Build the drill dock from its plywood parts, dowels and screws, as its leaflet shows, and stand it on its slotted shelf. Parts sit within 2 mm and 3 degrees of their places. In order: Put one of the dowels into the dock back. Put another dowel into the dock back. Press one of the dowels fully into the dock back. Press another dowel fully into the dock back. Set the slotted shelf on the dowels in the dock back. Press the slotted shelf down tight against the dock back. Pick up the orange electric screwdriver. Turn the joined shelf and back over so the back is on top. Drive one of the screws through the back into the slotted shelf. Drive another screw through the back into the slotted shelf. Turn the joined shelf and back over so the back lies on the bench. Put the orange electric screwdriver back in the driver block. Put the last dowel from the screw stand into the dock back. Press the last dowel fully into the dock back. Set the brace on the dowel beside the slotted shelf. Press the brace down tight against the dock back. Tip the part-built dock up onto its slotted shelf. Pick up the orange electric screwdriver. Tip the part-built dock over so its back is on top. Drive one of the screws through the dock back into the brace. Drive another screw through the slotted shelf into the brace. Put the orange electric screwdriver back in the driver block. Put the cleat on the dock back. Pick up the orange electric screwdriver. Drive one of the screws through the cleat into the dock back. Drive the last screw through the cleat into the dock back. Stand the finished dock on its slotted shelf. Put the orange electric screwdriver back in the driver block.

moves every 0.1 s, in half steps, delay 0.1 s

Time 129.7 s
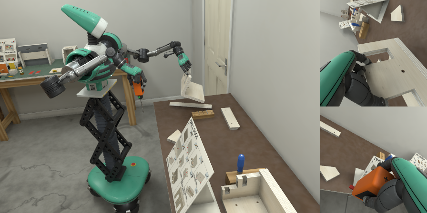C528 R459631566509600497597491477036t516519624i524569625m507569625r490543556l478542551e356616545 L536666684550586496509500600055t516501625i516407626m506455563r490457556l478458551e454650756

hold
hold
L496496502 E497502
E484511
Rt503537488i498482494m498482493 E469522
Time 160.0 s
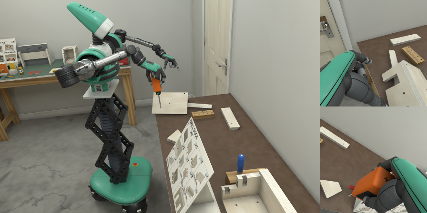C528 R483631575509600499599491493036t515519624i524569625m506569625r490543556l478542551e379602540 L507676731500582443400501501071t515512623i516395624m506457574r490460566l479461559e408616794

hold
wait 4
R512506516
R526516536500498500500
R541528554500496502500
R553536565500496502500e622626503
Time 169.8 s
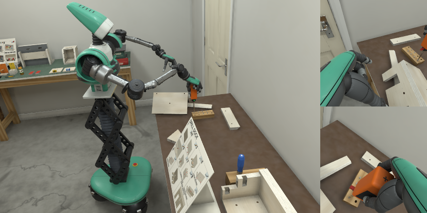C528 R542686650500600509599499510036t515518624i523569625m507569625r490543556l478542551e452648590 L506676731500582443400501501071t515512623i516395624m506457574r490460566l479461559e408616794

hold
hold
R498502498
hold
R500502500
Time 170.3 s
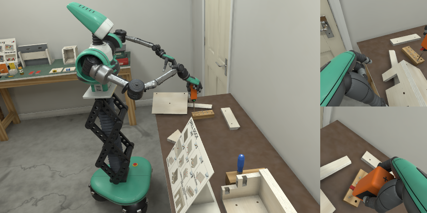C528 R542686650500600509599499510036t516518624i523569625m507569625r490543556l478542551e452648589 L507676731500582443400501501071t515512623i516395624m506457574r490460566l479461559e408616794

hold
hold
hold
R502488500
R502472500
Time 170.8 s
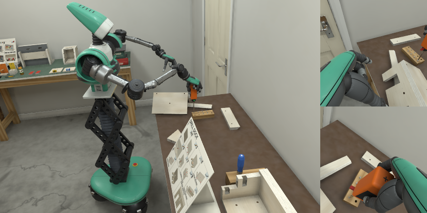C528 R542686650499600509599500510036t515519624i523569625m507569625r490543556l478542551e452648590 L506676731500582443400501501071t515512623i516395624m506457574r490460566l479461559e408616794

R502456500
R500448500
R498450500
R498458500
R500474500
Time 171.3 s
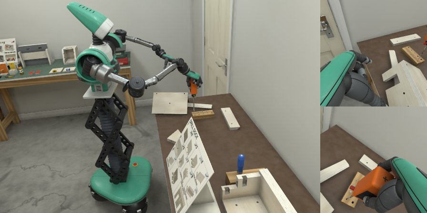C528 R542676650499600509599500510036t515518624i523569625m507569625r490543556l478542551e453644589 L507676731500582443400501501071t515512623i516395624m506457574r490460566l479461559e408616794

hold
hold
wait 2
Ri499482494
hold
R500488498
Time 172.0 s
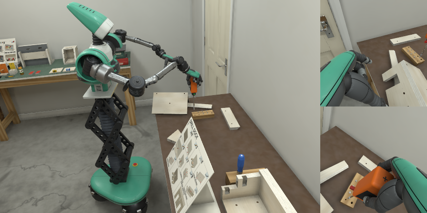C528 R542674650499600509599500511036t515519624i523569625m507569625r490543556l478542551e454643589 L507676731500582443400501501071t515512623i516395624m506457574r490460566l479461559e408616794

R500474498
R500458500502502500500
R500448500e508486506
R500452500
R500462500
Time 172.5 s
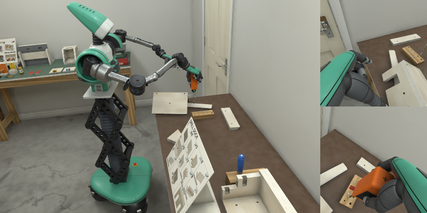C528 R542667650499600509600500510036t515518624i524569625m507569625r490543556l478542551e455640589 L507676731500582443400501501071t515512623i516395624m506457574r490460566l479461559e408616794

R500474500
hold
hold
hold
B499501498
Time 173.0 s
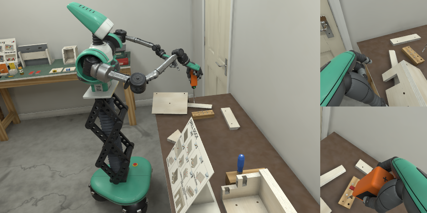C528 R542661650499600509600500510036t515518624i524569625m507569625r490543556l478542551e456638590 L507676731500582443400501501071t515512623i516395624m506457574r490460566l479461559e408617794

Rt504537488i498483495 B494506490
B488513478
B484518471
B485516473
B490510483
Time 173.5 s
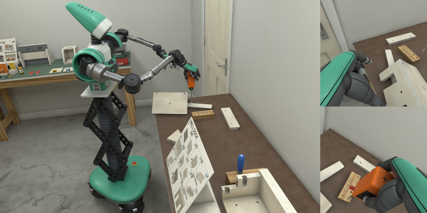C528 R536662646500600509600500503036t515518624i524569625m507569625r490543556l478542551e447638591 L506676729496582443400500507071t515512623i516395624m506457574r490460566l479461559e411617798

hold
hold
hold
hold
hold
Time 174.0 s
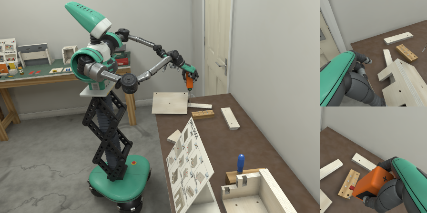C528 R535662644500600510600500501036t516518624i524569625m507569625r490543556l478542551e443638592 L506676727495582443400500509071t515512623i516395624m506457574r490460566l479461559e412617800

hold
R496496502
hold
hold
R482496498506496497500 L490516497t500493502i499509502
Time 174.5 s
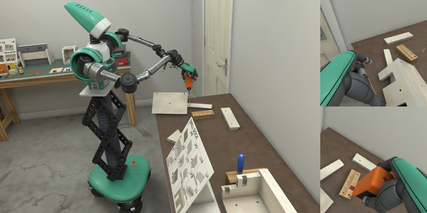C528 R534662645500600509600500501036t516518624i524569625m507569625r490543556l478542551e443638592 L505676728495582443400501509071t515512623i516395624m506457574r490460566l479461559e412617800

R458492504512490495500t505537488m498482493 L474534501500502500500t500487502i499514502
R434488506517486492500 L460552502500504500500t500486501i499515501
R420486508523482490500 L452564501500504500500i500509500
R410486507525480490500 L445576497500504500500i500503499
R406486507527478489500e426538441 L443582497500506500500t500497499i500501500
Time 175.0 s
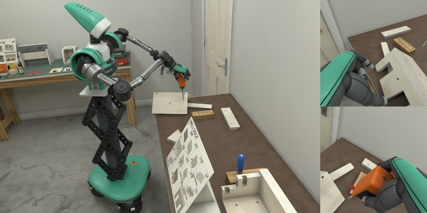C528 R520659646506597524599491512036t517518624i524569625m506569625r490543556l478542551e434644581 L497689728494582443401500512047t515496625i515412626m506457574r490460566l479461559e411616800

R406486509529478489500 L444584499500506500500t500495500i501510500m500500499r500500499
R413486510527478489500 L448578501500506500500t500499500i500501500m500499500r500501500
R434490508519484492500 L462558500t500495500i500505500m500500499r500500499
R458494506512490495500t502537488m499484494 L478536498t500501500i500495500m500500501r500500501
R470496505510492497500 L484526498
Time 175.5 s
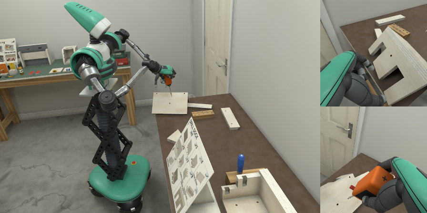C528 R499656649510589544594477525036t517518624i524569625m506569625r490543556l478542551e415651567 L484708727491582443401501516040t515492625i515417626m506456574r490460566l479461559e411618800

R472498503510492497500 L486522499500502500500
R472498501510494497500 L486522497
R472496503508494497500 L486522497500502500500
R464496503510490495500 L487526493
R446498505515488492500 L489534487
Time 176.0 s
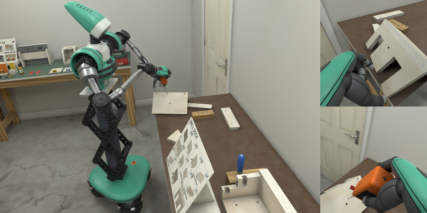C528 R491656650509585552591472529036t516518624i524569625m505569625r490543556l478542551e408652563 L480714726491582444401500517044t515494625i515413626m506456575r490460567l479461559e412621800

R434498504519486492500e433498472 L490540481e509534493
R428500505521484492500 L492536479
R428502505521482492500 L490532481
R440500504517484492500 L499516488
R458500504514490495500 L500506496
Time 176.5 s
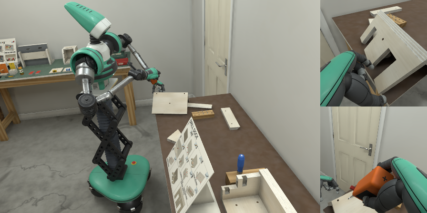C528 R473656652508574567584459536036t516518624i524569625m505569625r490543556l478542551e390649555 L478723721490582443402501517044t515494625i515413626m506456575r490460567l479461559e415628798

R478500502508494497500t502537488
R492500501 L498500500500502500500
hold
hold
hold
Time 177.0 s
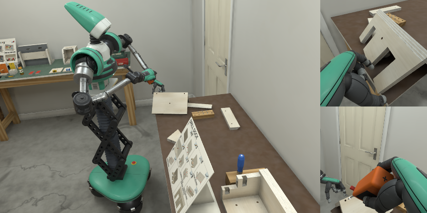C528 R469656652507571570582456537036t515518624i524569625m505569625r490543556l478542551e385646553 L478724721490582444402501518044t515494625i515413626m506456575r490460567l479461559e416629798

hold
L501510492500498500500
L502518484
L500520480
L498520484
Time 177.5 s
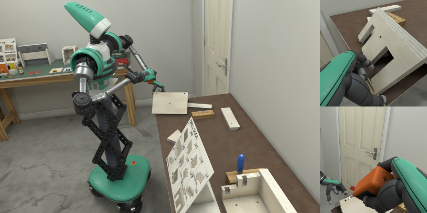C528 R469656652507571570582456537036t515518624i524569625m505569625r490543556l478542551e385646553 L478726719491582444402501517044t515494625i515413626m506456575r490460567l479461559e417630797

L497518486
L497516490
hold
hold
hold
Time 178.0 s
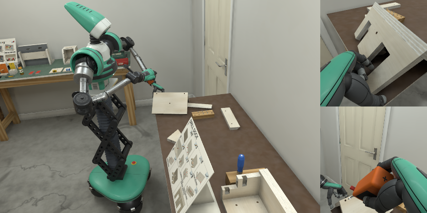C528 R469656652507571570582456537036t515518624i524569625m505569625r490543556l478542551e385646553 L478730716491582444402501517044t515494625i515413626m506456575r490460567l479461559e419634796

Lt500497500i500504500
hold
Lt500497500i500504500
Lt500497500i500504500
Li500505500
Lt500497500i500505500
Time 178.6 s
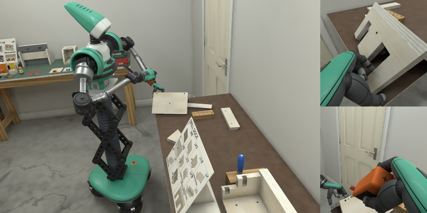C528 R469656652507571570582456537036t515518624i524569625m505569625r490543556l478542551e385646553 L478730716491582444402501517038t515490625i515418626m506456575r490460567l479461559e419634796

Lt500497500i500505500
Lt500497500i500505500
Lt500497500i500505500
Lt500496500i500505500
Lt500495500i500506500
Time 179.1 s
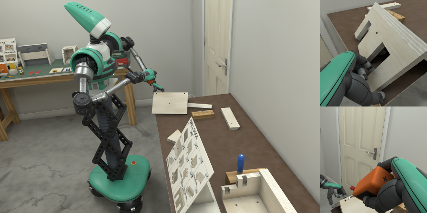C528 R469656652507571570582456537036t515518624i524569625m505569625r490543556l478542551e385646553 L478730716491582444402501517029t515486625i515426626m506456575r490460567l479461559e419634796

Lt500495500i500501500
Lt500495500
Lt500495500
Lt500493499i500509499m500500499r500500499
Lt502478494i503525493m500500497r500500497l500500498
L500500500t504464487i506538485
Lt505460484i507542481m500500497r500500497l501500497
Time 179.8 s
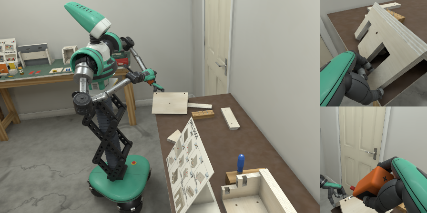C528 R469656652507571570582456537036t515518624i524569625m505569625r490543556l478542551e385646553 L478730716491582444402501517021t515478624i515428626m506456573r490460565l479461558e419634796

Lt505459483i508542480m500500497r500500497
Lt505459483i508542481m500500497r500500497l501499498
Lm500500497r500500497l500500498
Lm500500497r500500497l500500498
hold
Lt504460483m500500497r500499497l500499498
Rt502537488i498482494m501483493
